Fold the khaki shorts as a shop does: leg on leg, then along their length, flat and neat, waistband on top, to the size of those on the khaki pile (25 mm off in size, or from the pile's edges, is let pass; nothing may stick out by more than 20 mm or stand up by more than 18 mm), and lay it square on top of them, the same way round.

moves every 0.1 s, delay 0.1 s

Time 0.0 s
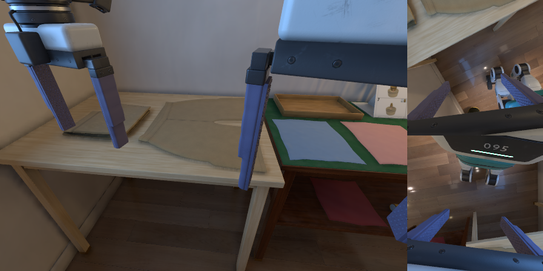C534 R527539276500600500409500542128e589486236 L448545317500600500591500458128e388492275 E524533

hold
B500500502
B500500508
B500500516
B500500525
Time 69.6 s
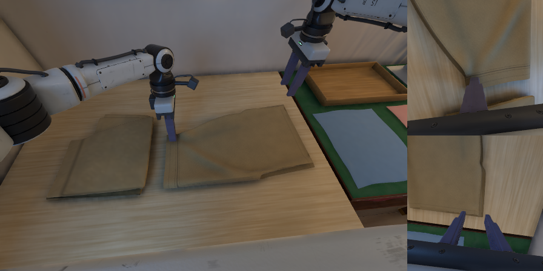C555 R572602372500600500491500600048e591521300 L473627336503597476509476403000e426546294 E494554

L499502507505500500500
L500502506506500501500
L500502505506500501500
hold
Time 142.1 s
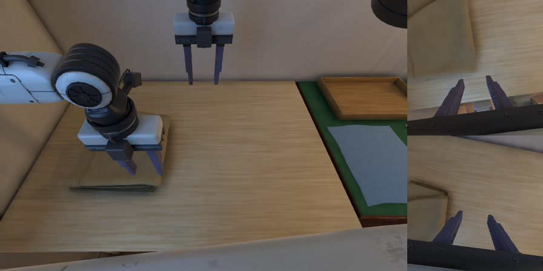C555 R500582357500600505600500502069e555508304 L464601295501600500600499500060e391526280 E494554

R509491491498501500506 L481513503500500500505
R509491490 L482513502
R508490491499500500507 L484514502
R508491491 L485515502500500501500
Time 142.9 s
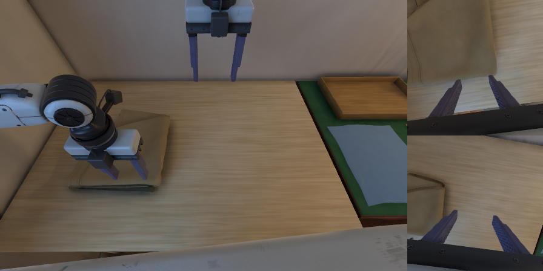C555 R507574349500600502600500501094e565501301 L450613297500600499600500500068e381531271 E494554

R508491492499501500505e510491495 L491519502
R507492493e507492496 L493518501
R506494494499500500500e506494497 L495516500
R504496495 L496512501
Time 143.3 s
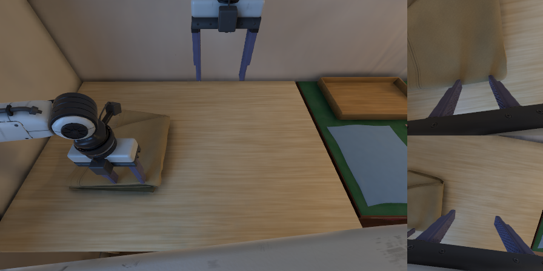C555 R510570346500600501600500500099e569498300 L446622297500600499600500500068e380535268 E494554

R503497497 L498507501
L499503500
L500501500
R500500500
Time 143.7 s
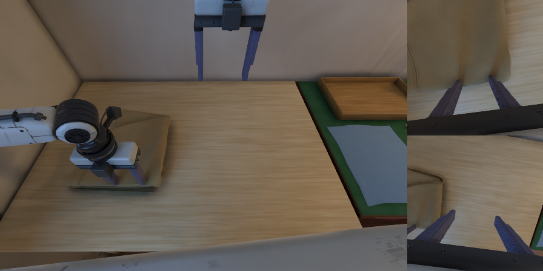C555 R512569345500600500600500500099e571497299 L445625298500600499600500500068e379537268 E494554

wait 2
L500501500
L500502500
L500502500
L500502500
hold
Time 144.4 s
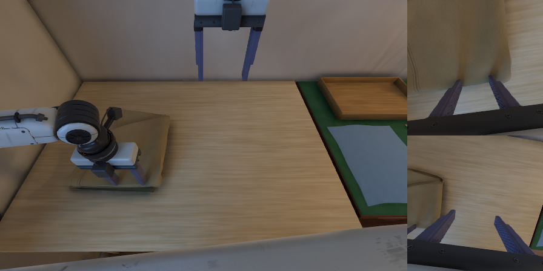C555 R512569344500600500600500500099e571497299 L445625298500600499600500500068e380537268 E494554

L500501500
L500501500
L500502500
L500502500
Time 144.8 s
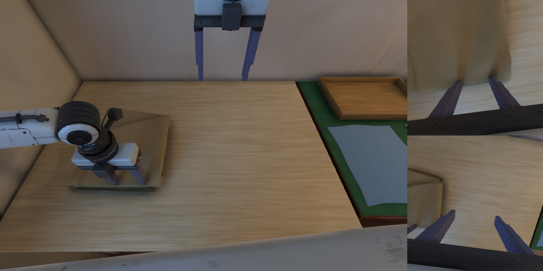C555 R512569345500600500600500500099e571497299 L445626298500600499600500500068e380537268 E494554

hold
L500501500
L500502500
L500502500
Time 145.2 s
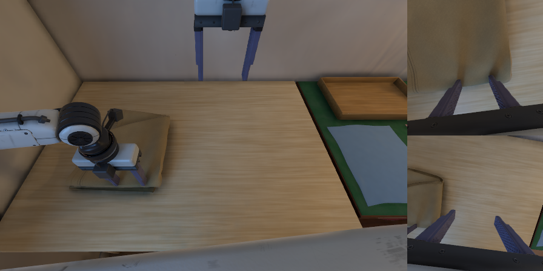C555 R512569345500600500600500500099e571497299 L445627298500600500600500500068e380538268 E494554

L500502500
hold
L500501500
L500502500
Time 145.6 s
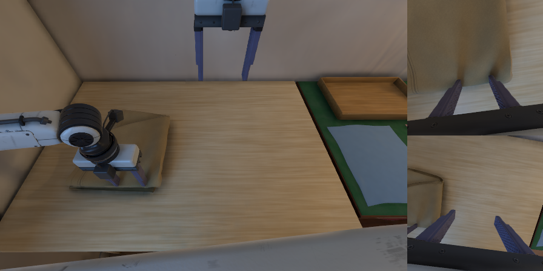C555 R512569345500600500600500500099e571497299 L445627298500600500600500500068e380538268 E494554

hold
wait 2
L500501500
L500502500
hold
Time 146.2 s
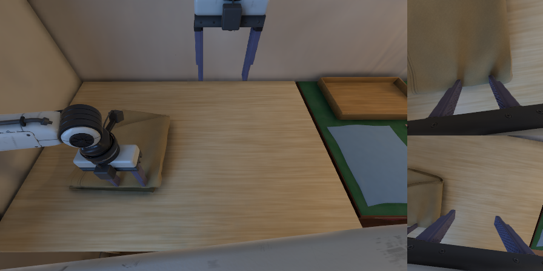C555 R512569345500600500600500500099e571497299 L445628298500600500600500500068e380538268 E494554

L500502500
hold
L500502499
L500503499
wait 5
L500498500
L499496500
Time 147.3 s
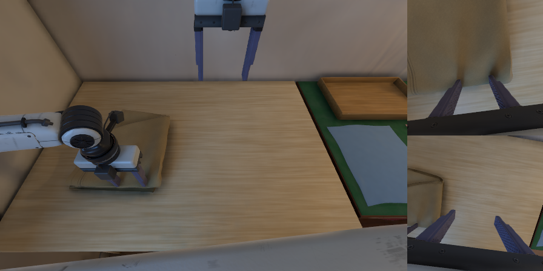C555 R512569345500600500600500500099e571497299 L445628298500600500600500500068e380539268 E494554

L499492500
L500488500
L500486500
L500485501
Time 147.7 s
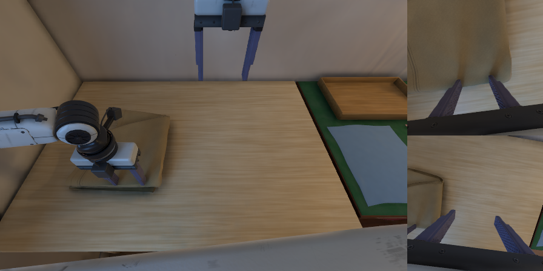C555 R512569344500600500600500500099e571497299 L445625298500600500600500500068e379537268 E494554

L502484501
L503484501
L505484502
L507484503
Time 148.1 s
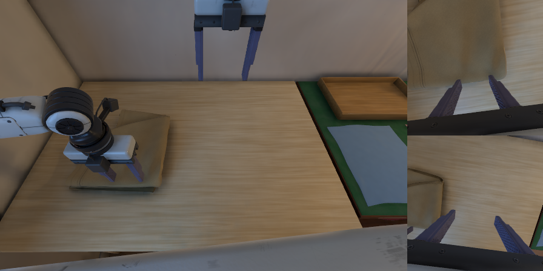C555 R512569345500600500600500500099e571497299 L446618298500600500600500500068e379534268 E494554

L509485503
L510485503
L508488503
L506492502
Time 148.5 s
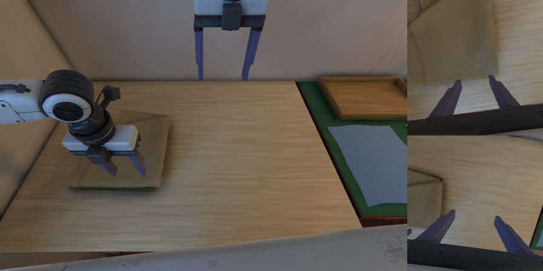C555 R512569345500600500600500500099e571497299 L449611299500600500600500500068e381532270 E494554

L503496501
hold
hold
L503500502500506500500
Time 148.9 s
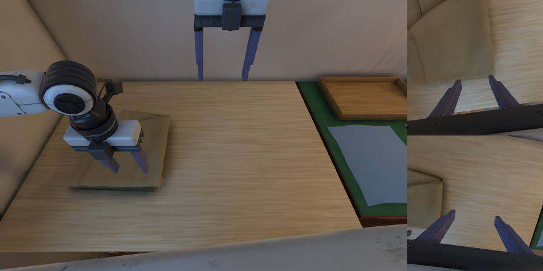C555 R512569344500600500600500500099e571497299 L451609300500600500600500500068e382531272 E494554

L506500504500513500500e506496506
L507501505500516500500
L506501505500516500500
L506501505500516500500
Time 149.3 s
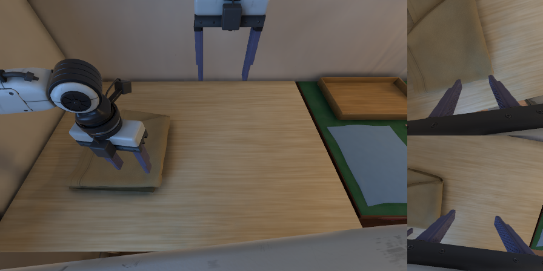C555 R512569344500600500600500500099e571497299 L453609301500600500599500484068e384530274 E494554

L506501505501516500497
L506502504501515499500
L506502504500515499500
L506502505500516500497
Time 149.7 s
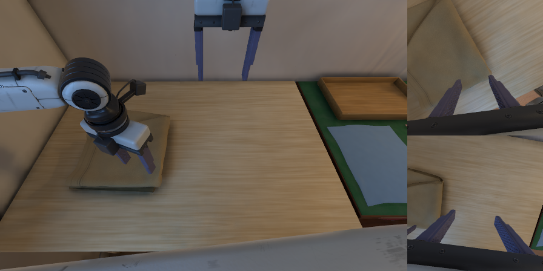C555 R512569345500600500600500500099e571497299 L456609303500600500592500461068e387530276 E494554

L505502505500516500500
L505503504500515500500
L505503503500515500500
L504503503501515500500e504499504
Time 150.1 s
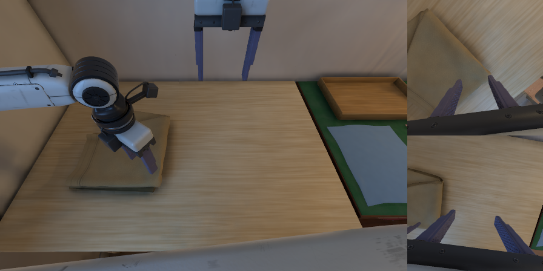C555 R512569345500600500600500500099e571497299 L458610305500600500580500440065e389531278 E494554

L504503504501515500500e506497504
L504503504500516500500
L504504503500516500500
L504504503500515500500
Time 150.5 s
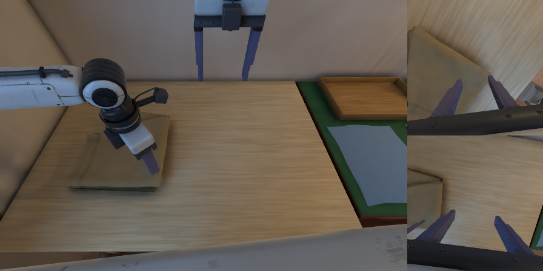C555 R512569345500600500600500500099e571497299 L460612307500600500563500422065e391531280 E494554

L503503503500515500497
L503503503500515500500
L503504503501516500500
L503505503501516500500
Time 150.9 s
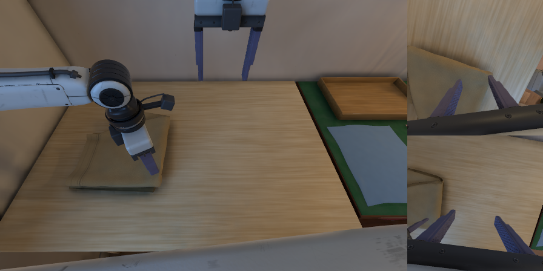C555 R512569344500600500600500500099e571497299 L462613308500600500543500410064e393532281 E494554

L503504503500515500500
L502504503500514500500
L502504502500512500500
L502505502500509500500
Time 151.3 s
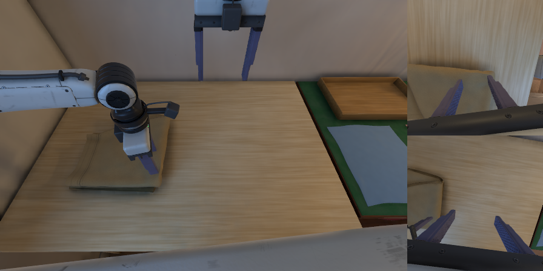C555 R512569344500600500600500500099e571497299 L463615309500600500520500402062e394533282 E494554

L502507503500508500500
L502508502500507500500
L501507502500506500500
L501507502500506500500
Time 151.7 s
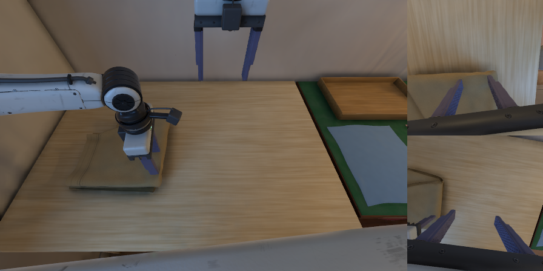C555 R512569344500600500600500500099e571497299 L464618310500600500507500400062e396534283 E494554

L501507501501506500500
L500507500e500501500
L500507500
L500506500
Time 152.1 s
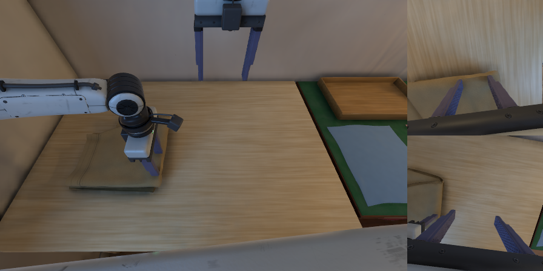C555 R512569345500600500600500500099e571497299 L464621311500600501500501400062e396536283 E494554

L500506500
L500506500
L500506500
L500506500
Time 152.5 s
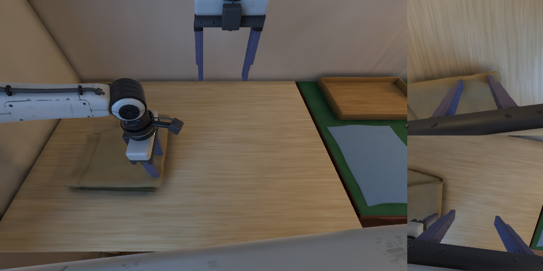C555 R512569345500600500600500500099e571497299 L464624311500600501500501400062e397537284 E494554

L500505500
L500505500
L500506500
hold
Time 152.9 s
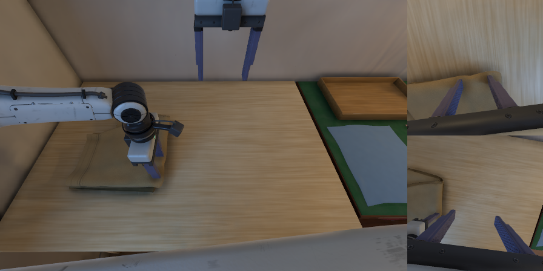C555 R512569345500600500600500500099e571497299 L464626311500600501500501400062e397538284 E494554

L500502500
hold
hold
hold
L500502500
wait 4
L500502499
hold
hold
hold
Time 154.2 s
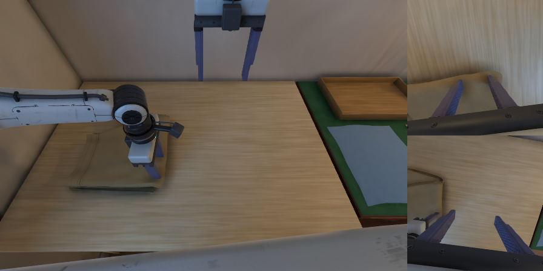C555 R512569345500600500600500500099e571497299 L464627311500600501500501400062e397539284 E494554

L500502500
hold
hold
L500503499
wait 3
L500496500
L500492500
L500491501499501499500
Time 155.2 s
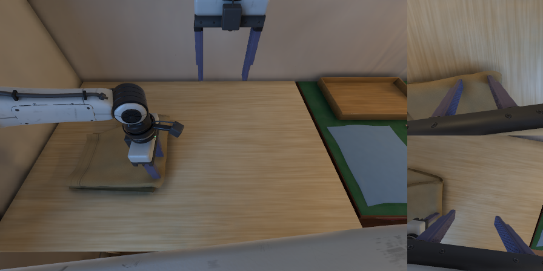C555 R512569344500600500600500500099e571497299 L464626311500600501500501400062e397538284 E494554

L499491501
L499491502
L500491503
L501493506
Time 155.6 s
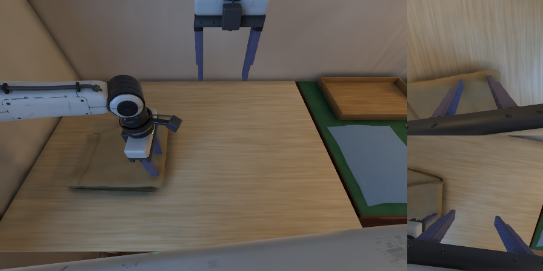C555 R512569345500600500600500500099e571497299 L464622311501600500499500400062e396537283 E494554

L500494508
R500500500 L500495513
L500495518
L500495522
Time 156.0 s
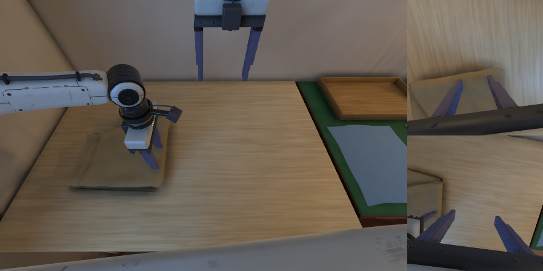C555 R512569345500600500600500500099e571497299 L464620316501600500499500400062e397536284 E494554

L500496524
L500498524
L501499522
L500500523
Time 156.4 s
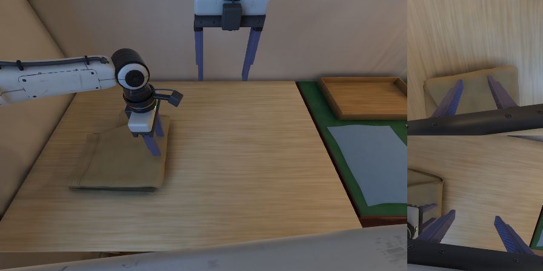C555 R512569344500600500600500500099e571497299 L464618326501600499499499400062e401535286 E494554

L500501523e513499507
L500503524e514500507
L501504525e515502507
L501505524
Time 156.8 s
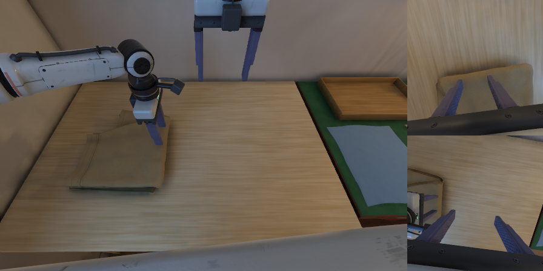C555 R512570344500600500600500500099e571497299 L464619337501600499499499400062e407536289 E494554

L500504521
L500505516
L500506511
L500506507
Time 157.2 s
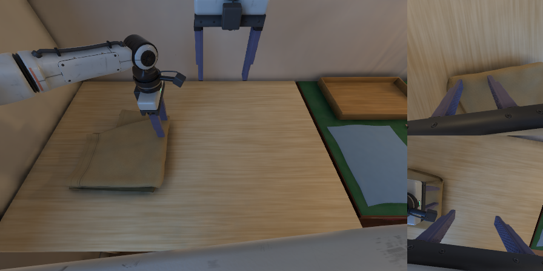C555 R512569344500600500600500500099e571497299 L464621345501600499499499400062e413538292 E494554

L500507504
L500508502
L500508501
L500509501
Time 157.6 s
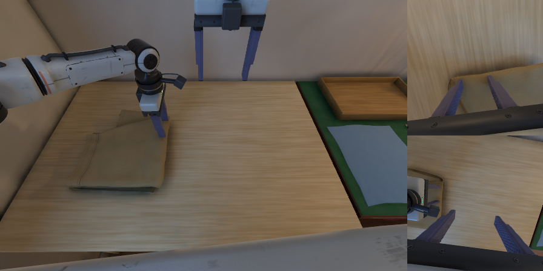C555 R512569344500600500600500500099e571497299 L464624347501600500499500400062e415540292 E494554

L500509501
L500506500
L500503500
hold
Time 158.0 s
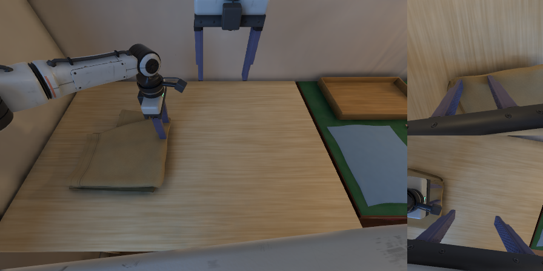C555 R512569344500600500600500500099e571497299 L464627347501600500499500400062e416541292 E494554

hold
hold
L500502500
L500503500
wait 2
L500503499
hold
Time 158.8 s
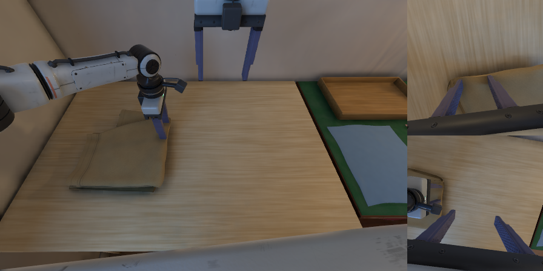C555 R512569345500600500600500500099e571497299 L464627347501600500499500400062e416542292 E494554

hold
hold
L500503500
hold
L500503499
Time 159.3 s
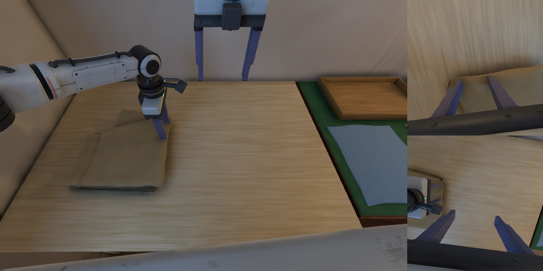C555 R512569345500600500600500500099e571497299 L464628347501600500499500400062e416542292 E494554

hold
hold
L499504499
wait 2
L500500500
hold
L500498499
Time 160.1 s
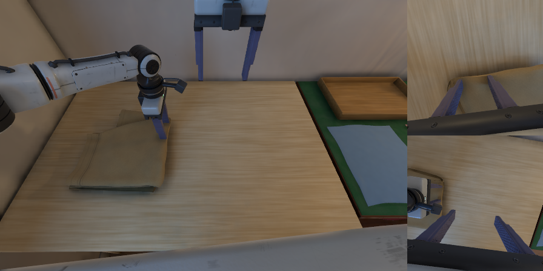C555 R512569345500600500600500500099e571497299 L464627347501600500499500400062e416542292 E494554

L499495499
L499492499500499501500
L500490499
L500488498
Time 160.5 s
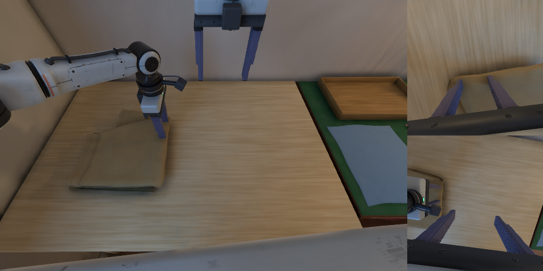C555 R512569344500600500600500500099e571497299 L464625347500600500500500400062e416541292 E494554

L500487498500499500503
L500487497500496500500
L501488495499492500506
L502488491499489500500
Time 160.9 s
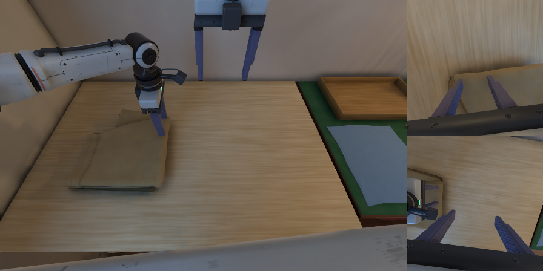C555 R512569344500600500600500500099e571497299 L464619345500600500504500400062e414538292 E494554

L503488487500487500509
L505489483500485500500
L506489481500485500504e493491498
L508489478500486500500e493489498
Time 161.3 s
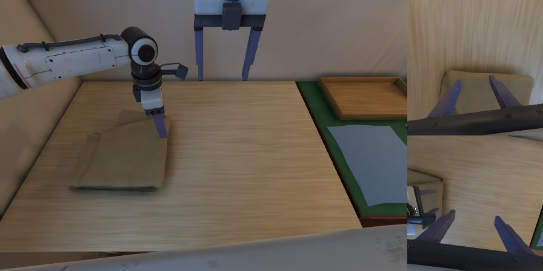C555 R512569344500600500600500500099e571497299 L466614339500600500525500403075e410536291 E494554

L509490476499486500503
L509491475499486500500
L510489475500486500504
L510490475499485500500
